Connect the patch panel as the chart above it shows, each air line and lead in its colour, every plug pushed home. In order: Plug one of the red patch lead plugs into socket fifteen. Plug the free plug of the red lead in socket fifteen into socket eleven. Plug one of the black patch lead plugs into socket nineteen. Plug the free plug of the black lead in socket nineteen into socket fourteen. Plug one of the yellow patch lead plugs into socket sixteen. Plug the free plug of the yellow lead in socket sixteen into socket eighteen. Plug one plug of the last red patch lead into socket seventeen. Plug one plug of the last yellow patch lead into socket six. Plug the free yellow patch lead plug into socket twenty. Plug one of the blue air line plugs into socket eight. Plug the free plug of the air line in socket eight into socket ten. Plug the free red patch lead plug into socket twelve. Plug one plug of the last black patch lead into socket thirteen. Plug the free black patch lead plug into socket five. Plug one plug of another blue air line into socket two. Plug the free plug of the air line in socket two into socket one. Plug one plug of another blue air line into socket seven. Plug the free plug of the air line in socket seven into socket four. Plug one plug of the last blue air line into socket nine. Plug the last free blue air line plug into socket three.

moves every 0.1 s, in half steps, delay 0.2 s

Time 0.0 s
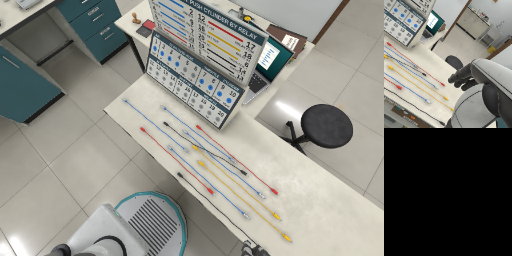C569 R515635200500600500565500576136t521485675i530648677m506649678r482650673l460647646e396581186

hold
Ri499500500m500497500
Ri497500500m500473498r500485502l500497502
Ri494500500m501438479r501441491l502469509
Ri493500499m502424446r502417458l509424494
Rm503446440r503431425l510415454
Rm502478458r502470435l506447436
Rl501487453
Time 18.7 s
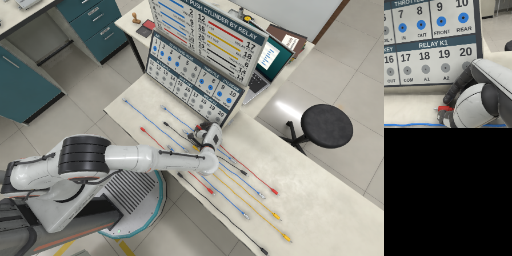C569 R497722332454573551579507561005t521547677i523585678m509562605r486557594l470556584e429605268

Rt500505500i500495500
Rt500501500i500499500
Rt501509497i502491497m500500498r500500498l500500499
Rt502518493i503482492m500499495r500500496l500500496
Rt502524491i504476490r500500496l501500496
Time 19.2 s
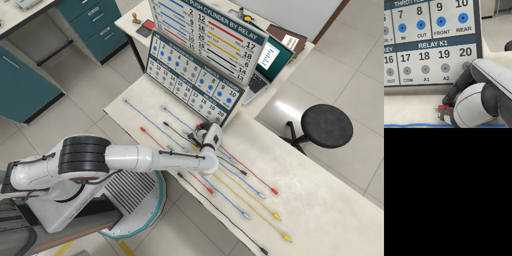C569 R498722332454573551579507561000t521552677i523581679m509562605r486557594l470556584e429605268

Rm500500495r500500496l501501496
Rt502524491m500500495r500500496l501501496
Rr500500496
Rm500500496r500501496l500501497
Rm500500496r500501496l500501497
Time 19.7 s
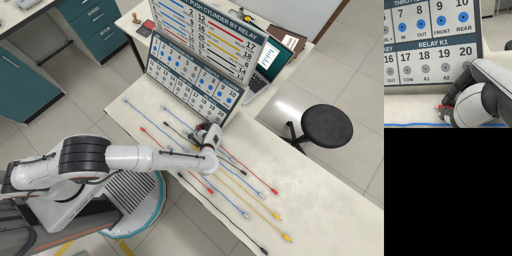C569 R497722332454573551579507561000t522553676i524578678m509562597r486557587l470557578e429605268

R496498500
R496494500m500500496r499501497l500501497
R496486500
R497482499t502517494i502486495m500501497r499502498l500501498
R496476500i501487495m500502499
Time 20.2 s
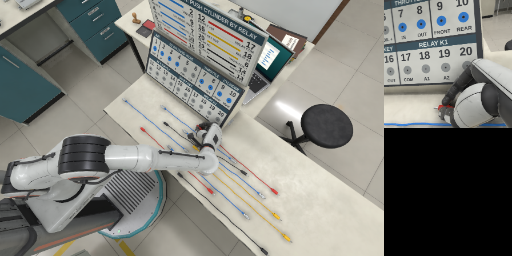C569 R497721332454573551579507561000t522559674i525573676m509562592r486558582l469558574e428604268

R494466500t501511496i501489496m500502499r500502499
R494470500t500498502i499502502m499499516r500498513l501496512
R497498499
Rt500500502i500500502
Rt500501500i500498500m500501503
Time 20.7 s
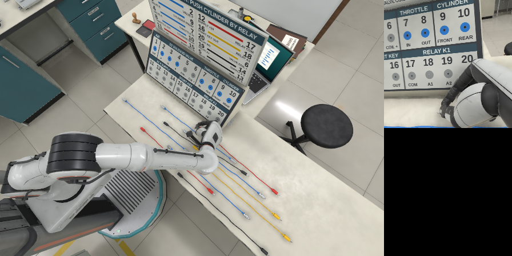C569 R497715332454573551579507561000t521557676i524574678m509561599r486558588l470556579e426600268

Rt501510497i501490497m501500497r500500498l500501498
Rt502518494i503482494m501499495r500500496l501501496
Rt503521492i504479491m500500495r500500496
R495492498499500498500t503525490i505475489m500500495r500500496l501501496
R491484493499498496500t502518494i503483493m500500495r500501496l501501497
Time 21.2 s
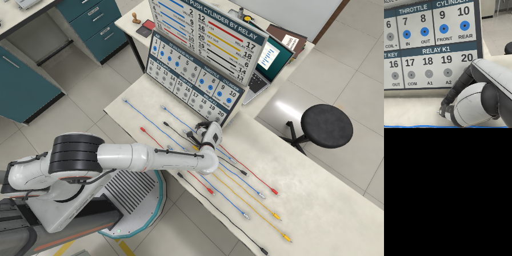C569 R497717332454573551579507561000t521558676i524573678m509562603r486557591l470556582e427601268

R487476488497496493500t503525490i504476489m500500496r500501496l500501497
R485470484496496491500m500500496r500501496l500501497
R485464484496494491500m500500496r500501496l500501497
R485464484496494491500m500500496r500501496l500501497
R483466485496494491500m500501496r500501496l500501497
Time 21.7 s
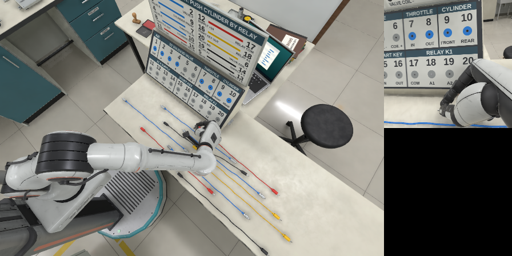C569 R495713329457576548578505562000t521559676i526572678m509562595r486558585l470557577e423596267

R481466484496494491500r500501497
R484470487497494493500m500502498r499502498l500501498
R490480491499496496500l500501499
R494490496497498499500
hold
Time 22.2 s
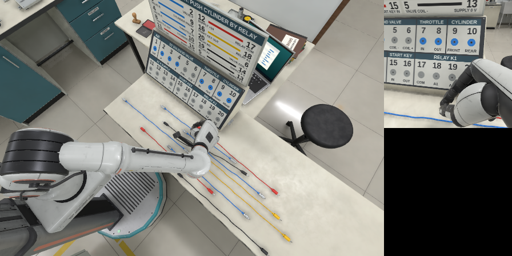C569 R491704325462582543575500566000t521560676i526573678m509563589r486560580l469559572e415587265

hold
hold
Ri501481492
Rt502518493i501483493
Rt500496501i498511502m500499503r500500501
Rt499462505i496547504m500499508r500499505l501499502
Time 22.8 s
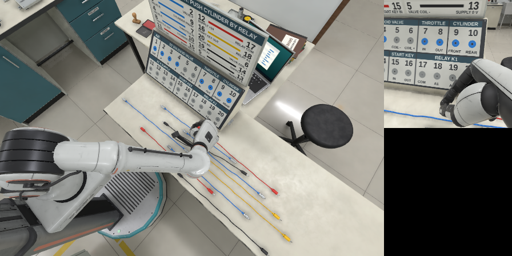C569 R491703324462582542575500567000t521560676i525573678m509564589r485561579l469560572e415586266

Rt497437502i496565500m500498511r500498505l502496504
Rt502444500i498552497m500499507r500499508l501497509
Rt502465496i500530494m500500508r500499505l500498506
Rt502480496i500514496m500500506
Rr500500503l500500502
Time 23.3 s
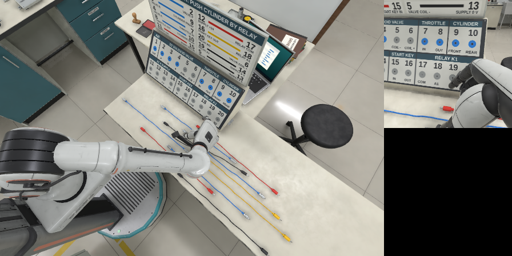C569 R491703324462582542575500567084t522496678i521641678m509562601r486559588l470556580e415586266

Rr500500503l501500502
Rr500500503l501500502
Rr500499502l501500503
R498500501t500509501i500487502r500499502
R501506504t500515501i500482502r500499502
R503512507t500515501i500484501
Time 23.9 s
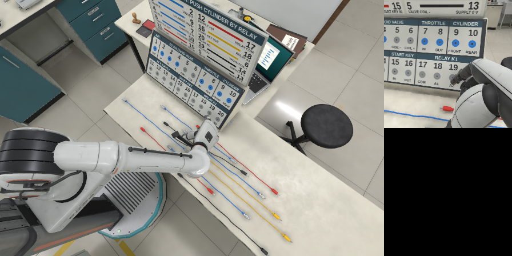C569 R491703324462582542575500567099t522485675i521648676m509562606r486558592l470556584e415586266

R504516509499500498500t500512500i500488500
R504516511t500513500i500488500
R504516511499500498500t500513500i500487500
R506516510499500498500t500512500i500488497
R506518510499500498500t500510499i500488489
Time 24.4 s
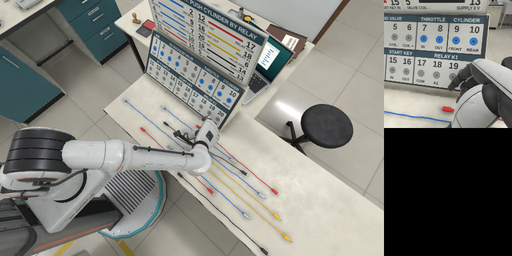C569 R492707327462582542574500567062t522508677i521621678m509562606r486557594l470556585e418590267

R504518511t499509494i501488481
R504518511499500498500t500510488i502489483
R504512511499500496500t500508485i502490490
R503508507t500503491i502490497
R501504502t501505490i501494500
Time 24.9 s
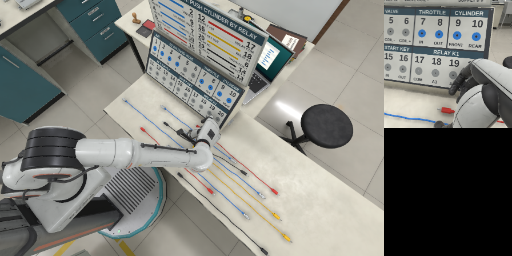C569 R494713330463583541574500567033t522526668i523600658m509562606r486557594l470556585e421593269

Rt502510493i500495500
Rt502511495
Rt501509498i500498500
Rt499495501i500499499
Rt500500498i501494497m500500497r500500497l500500498
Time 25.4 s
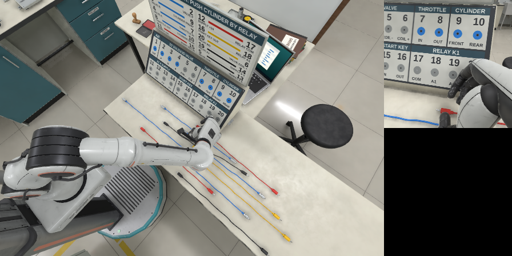C569 R495714331463584541574500567017t524539655i524591657m509562606r486557594l470556585e421594269

Rt501501500i500499500m499500500r501500500l500499500
Rt501503499m500500501r500500501 B500494500
Rt501507498i500497499m500500499r500500499l500500499 B501484500
Rt500503500i500501500m500500501r499500500l500501500 B501473500
R501500497 B501464500
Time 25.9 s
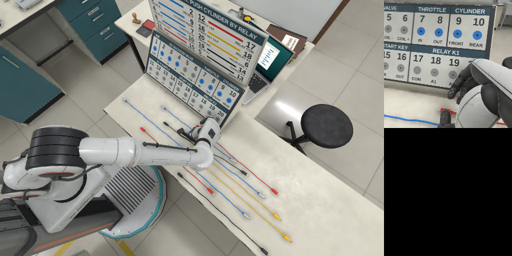C569 R495714330464584541574500567015t524539654i525590656m509561605r486557593l470555584e422594269

Rl500500501 B502454500
Rr500500501 B502447500
B502441500
B503437500
B503435500
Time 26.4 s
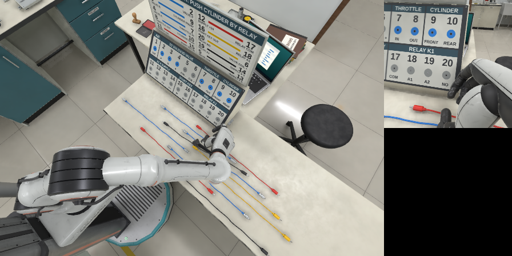C569 R512714317464584541574500567012t524543654i525590656m509561606r485557593l470556584e438593256

B502435500
B502435500
B503440500
B502445500
B502453500
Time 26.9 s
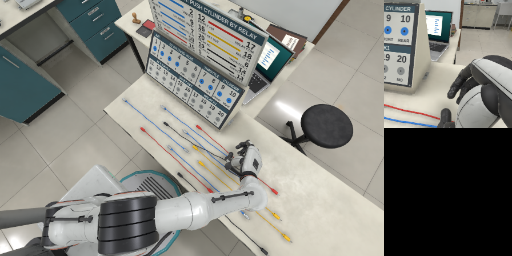C569 R543714293464584541574500567012t524543654i525590656m509561606r486557594l469556585e472594230

B501461500
B501471500
B501481500
hold
hold
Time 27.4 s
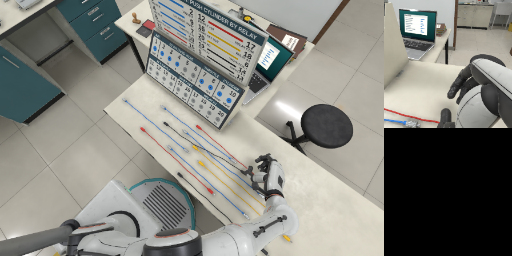C569 R560714279463584541574500567012t524543654i525590656m509561606r486557594l469556585e487593218

hold
hold
hold
hold
R498498501
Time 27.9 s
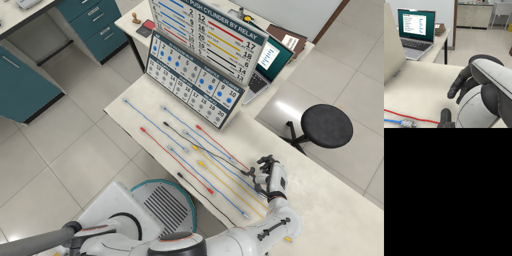C569 R561714279464584541574500567012t524543654i525590656m509561606r486557594l469556585e487594218

R503498501499502498500
R507500502499504498500
R511502502497506497500
R518504502496508495500
R522502502496510495500
R525504503496512495500
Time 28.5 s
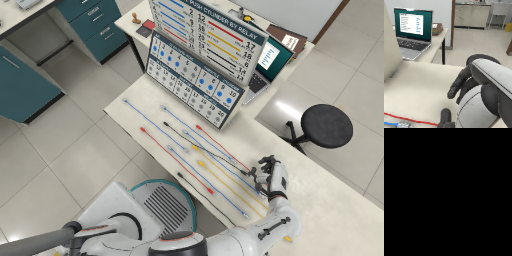C569 R563715279465585541576500565012t524543654i525590656m509561606r486557594l469556585e487594218

R529504502495512493500
R530504501493514492500
R534506500493516492500
R538506498492518490500
R542506497490520491500
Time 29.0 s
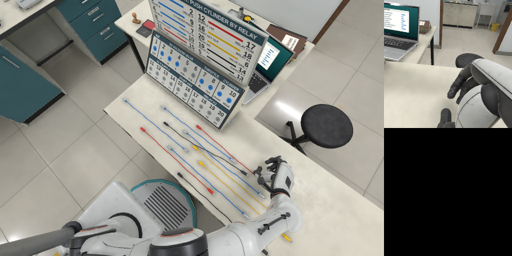C569 R572717280474588540583499556012t524543654i525590656m509561606r486557594l469556585e487594220

R541506495490522491500
R542506492489522489500
R543504488487524488500
R544504485486526491500
R543504483486526491500
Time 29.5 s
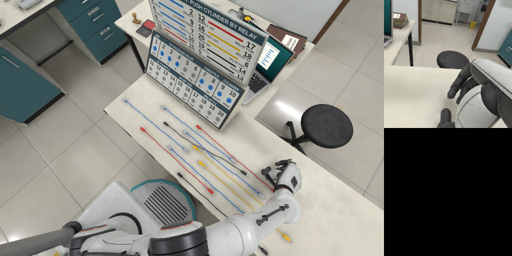C569 R585720278489593535592496538012t524543654i525590656m509561606r486557594l469556585e487595223

R541502480485526489500
R539500474485528489500
R536498471483530489500
R532498471483530489500
R528494468484530491500
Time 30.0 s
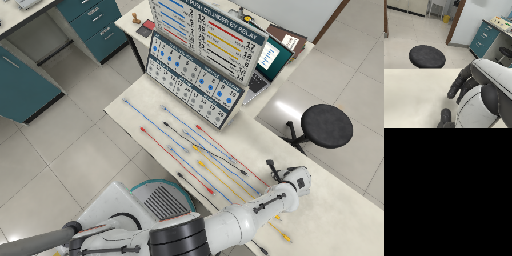C569 R597721272503597525598493517012t524543654i525590656m509561606r486557594l469556585e487596226

R523492465482532492500
R520490462482534492500
R515490460482534492500
R510488460484536493500
R506484459486538492500
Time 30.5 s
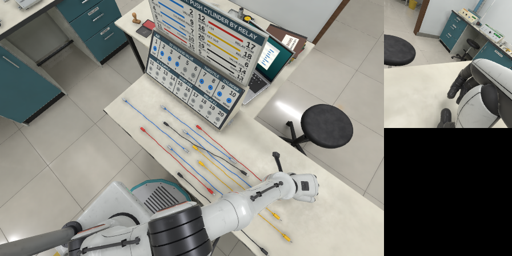C569 R605720261515599506598485487012t524543654i525590656m509561606r486557594l469556585e486597232

R503480463488540492500
R501476463493542492500
R500474468496544491500
R499470470498546488500
R498468473501548487500
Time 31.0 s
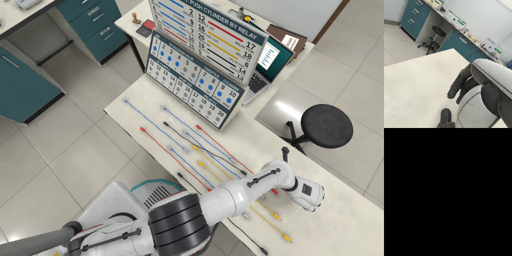C569 R608715250522597491585477453012t524543654i525590656m509561606r486557594l469556585e486599236

R495466476505550485500
R492468479507552484500
R490466485510554481500
R487468488511552479500
R482470492511552479500
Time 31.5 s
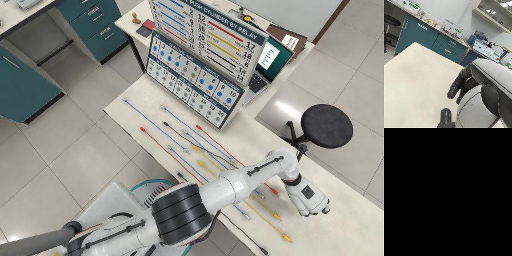C569 R607707243529594485551471419012t524543654i525590656m509561606r486557594l469556585e487603241

R478474493512550480500
R475476497512548482500
R472480500512546482500
R468482506511544483500
R467484508509542486500
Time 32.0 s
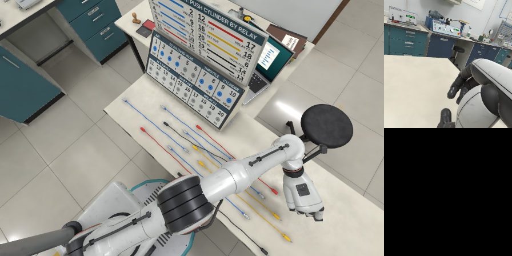C569 R603699241539590480502477403012t524543654i525590656m509561606r486557594l469556585e488607244

R467486508509542486500
R466490511510538488500
R465492514508534488500
R466490513506532489500
R469492514507530491500
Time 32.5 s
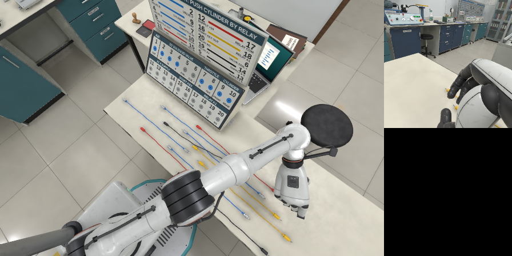C569 R594695243543586472463489408012t524543654i525590656m509561606r486557594l469556585e489611247

R471496513508528493500
R473496513506524493500
R476496511504520494500
R478496510505518496500
R482498509504514499500
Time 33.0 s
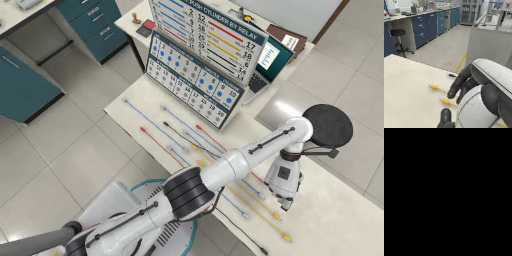C569 R587694247542584466440498420012t524543654i525590656m509561606r486557594l469556585e489614249

R488498507503510497500
R489498504501508497500
R493496503
hold
hold
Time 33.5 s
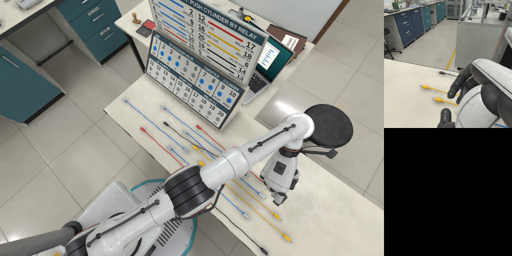C569 R583694249541584464432502427012t524543654i525590656m509561606r486557594l469556585e490615250

hold
R499502498
R497514499e502516499
R497530499e500532500
R497544499e500544500
R497550499e502548499
